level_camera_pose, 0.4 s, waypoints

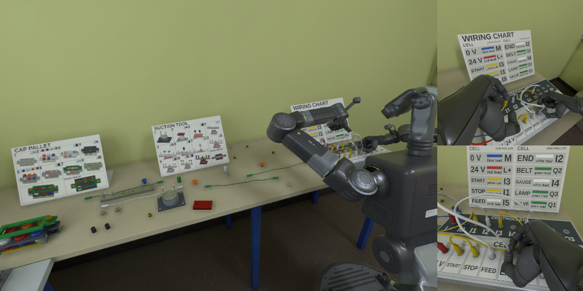R 780 648 1079, -59 81 -5, -11 -1 99, 0, tips 20 35 105, 20 54 107, 7 44 67, -10 40 59, -21 40 54. L 632 482 1030, 64 76 7, 11 0 -99, 12, tips 17 -28 106, 17 -66 108, 6 -43 74, -10 -40 66, -22 -39 60. Base. Camera 1496, -3 46 89, 100 6 0
R695662520441581495489499599000t500500500i500500500m500500500r500500500l500500500 L658620508564576507511500401012t500500500i500500500m500500500r500500500l500500500 B500500500

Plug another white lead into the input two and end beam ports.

R695664519442581494489500599000t500501499i500499500m500500499r500501498l500500499 L657620508564576507511500401012m500499500
